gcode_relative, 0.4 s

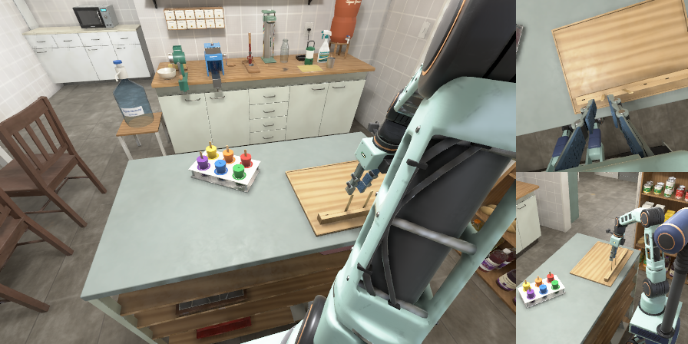R 391 -285 160, 16 0 -99, 0 -100 0, 28. Base. Camera 1 116 644, 72 -17 -67, -23 -97 0

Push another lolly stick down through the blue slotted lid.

G91 G1 X1.1 Y1.1 Z-30.8
